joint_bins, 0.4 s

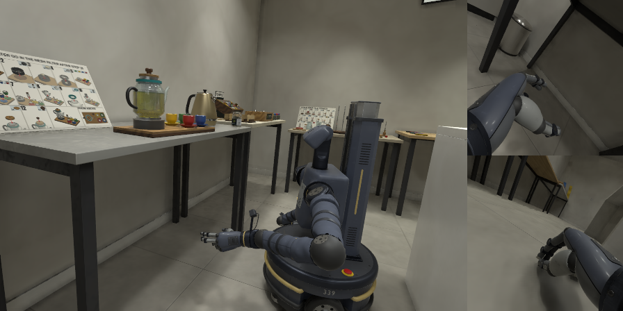R joints -25 35 14 57 -3 -104 152, -38 -651 27, -53 -30 -79, -82 -6 57, 0, tips 15 40 124, 23 53 125, 7 53 125, -10 43 56, -22 42 51. L joints 54 84 -87 136 152 47 6, 499 250 399, 66 -70 -26, -72 -69 1, 88, tips 15 5 124, 24 -98 126, 7 -99 125, -10 -40 66, -21 -39 59. Torso joints 77. Base. Camera 318 1240 931, 12 -98 -19, -99 -13 7

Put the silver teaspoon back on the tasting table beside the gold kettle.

90 121 148 193 118 117 137 1 128 128 128 128 128 128 128 128 128 128 128 128 128 128 128 128 128 128 128 128 128 128 235 128 128 128 128 128 128 128 128 128 128 128 128 128 128 128 128 128 128 128
